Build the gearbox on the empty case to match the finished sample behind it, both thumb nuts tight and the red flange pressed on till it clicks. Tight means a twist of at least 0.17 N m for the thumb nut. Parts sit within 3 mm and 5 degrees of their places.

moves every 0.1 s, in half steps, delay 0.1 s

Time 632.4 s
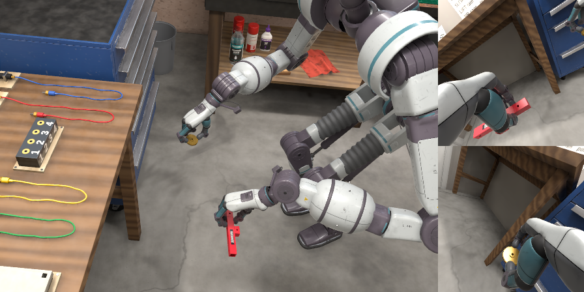C546 R489801544485599491415483451023t524529633i526588636m509556579e593766649 L525801454483598499598517508016t522461653i531425654m505424654e670752420

L500496500t501473490i499517494m501511495
hold
hold
R500494500 L500494500e501500504
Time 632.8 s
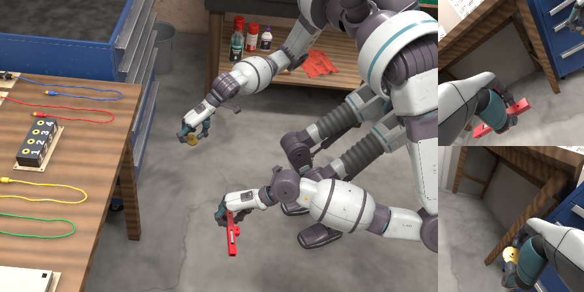C546 R489801544485599491415483451023t524529633i526588636m509556579e593766649 L525801454483598499598517508016t521461653i531425654m505424654e670753420

R500486500e505494493 L500486500e502498512
R498474501e508486491 L499474498e501490514
R500464500e507476492 L497464500e501480514
R498456501e505466493 L498458501e502472512
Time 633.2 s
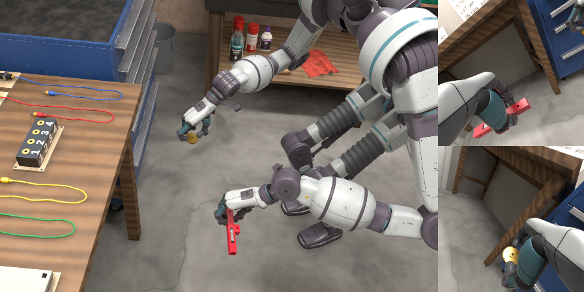C546 R489797544485599491415483451023t524529633i526588636m509556579e594765648 L525797453482598499598518508016t521461653i531425654m505424654e670752422

R500450500e502464493 L500452500e502466512
R499444498e501462494 L500442500e501464507
R499444498e501462494 L499442498e499464506
R500450500e502462496 L499450498e499464506
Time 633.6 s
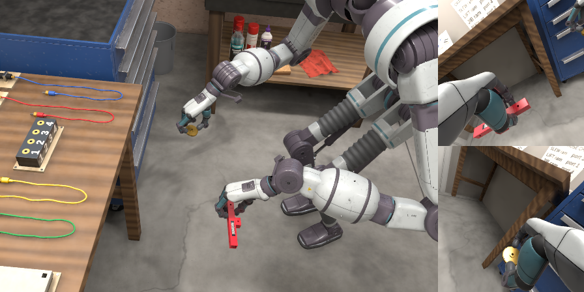C546 R489786544485598491415483451023t524529633i526588636m509556579e594757647 L525787453482598499598518508016t521461653i531425654m505424654e670745424

R500456500501500502500e503462497 L500456500e499464506
R500454500e502462499 L498454501e501464504
R499456498e500460497 L498454501e501462504
R499454498e500458497 L500454500e501460504
